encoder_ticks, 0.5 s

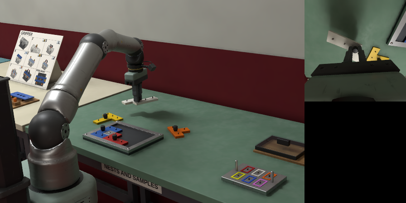R joints -25 58 -3 49 3 73 100, 676 286 79, 0 0 -100, -97 -23 0, 17. Torso joints 505. Camera -665 -1121 695, 68 67 -31, 69 -72 -6
1758,2708,2013,2610,2081,2873,3181,17,505

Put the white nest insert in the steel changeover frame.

1852,2516,2144,2965,1972,2718,2685,0,505
